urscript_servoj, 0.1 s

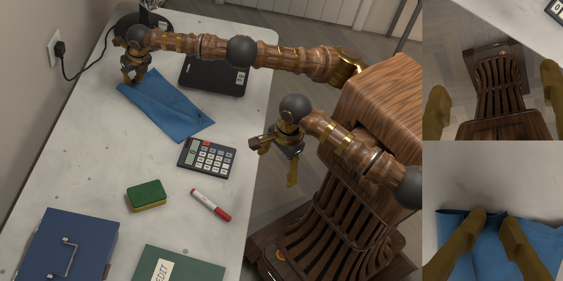R joints 108 21 -58 42 44 -70 37, 510 -643 758, 0 -19 -98, -100 0 0, 18. L joints 120 1 86 74 119 95 -106, 425 -62 920, 0 0 -100, 0 -100 0, 100. Torso joints 165. Camera 1096 444 1965, -42 -48 -77, -82 56 10
servoj([1.8866, 0.3664, -1.0117, 0.7348, 0.7604, -1.2236, 0.6535]) # right
rq_move(210) # right
servoj([2.1001, 0.0147, 1.5063, 1.2980, 2.0787, 1.6585, -1.8533]) # left
rq_move(0) # left
set_torso([0.165])

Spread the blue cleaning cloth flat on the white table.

servoj([1.8832, 0.3673, -1.0106, 0.7346, 0.7602, -1.2227, 0.6535]) # right
rq_move(233) # right
servoj([2.0999, 0.0141, 1.5062, 1.2969, 2.0788, 1.6588, -1.8537]) # left
